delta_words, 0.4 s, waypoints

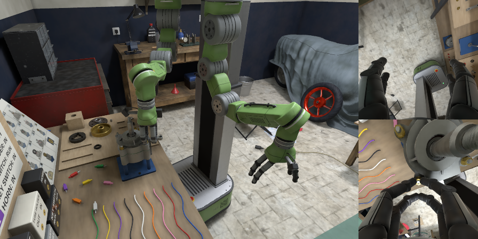R -117 484 640, 0 100 1, -2 -1 100, 5, tips 18 -10 146, 18 11 146, -18 6 144, -18 -5 144. L 340 576 535, 0 100 0, -100 0 -3, 126, tips 18 74 147, 18 -74 147, -18 -74 147, -18 74 147. Base. Camera 645, 0 52 85, 100 1 0

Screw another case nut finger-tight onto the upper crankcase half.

R left 6 near 14 cw 49 close 5t500509496i500486494m500494497r500506497 L right 0 tipaway 0 B500500500
